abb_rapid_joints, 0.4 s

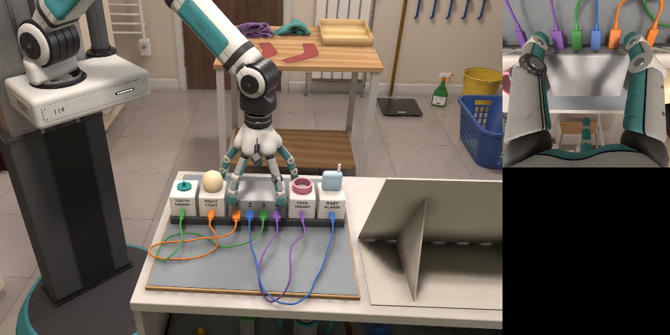R joints -20 42 89 0 49 -151, 621 209 950, 0 0 -100, -99 15 0, 158, tips 0 -90 147, 86 -28 146, 53 73 147, -53 73 147, -84 -28 147. Torso joints 732. Base. Camera 1299 -414 1560, -64 56 -53, 67 75 0
MoveAbsJ [-20.3,41.7,89.0,0.1,49.2,-151.2], vmax, fine, tool0;
g_MoveTo 158.1;
Set_thumb [0.0,-90.2,147.0];
Set_index [85.7,-27.6,146.4];
Set_middle [53.0,73.0,147.0];
Set_ring [-52.8,72.5,146.6];
Set_little [-84.3,-28.4,146.7];
Set_torso [732.5];
Set_base [0.0,0.0,0.0];

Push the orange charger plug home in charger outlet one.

MoveAbsJ [-20.0,36.3,87.9,0.1,55.8,-151.5], vmax, fine, tool0;
Set_thumb [0.0,-90.5,146.7];
Set_index [85.8,-27.5,146.3];
Set_middle [52.8,73.0,147.0];
Set_ring [-52.7,72.2,146.8];
Set_little [-85.6,-28.1,146.3];
Set_base [0.1,-0.1,0.0];
